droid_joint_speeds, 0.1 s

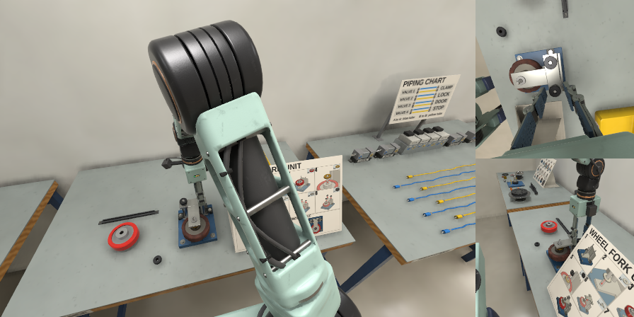R joints -32 30 -16 108 12 44 92, 476 149 135, 0 0 -100, 99 12 0, 42. Torso joints 451. Base. Camera 2 116 715, 73 -17 -66, -23 -97 0

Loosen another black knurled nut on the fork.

[-0.34, 0.07, -0.43, 0.00, 0.32, 0.05, 1.62, 0.70, 0.000, 0.000, 0.000, 0.00]
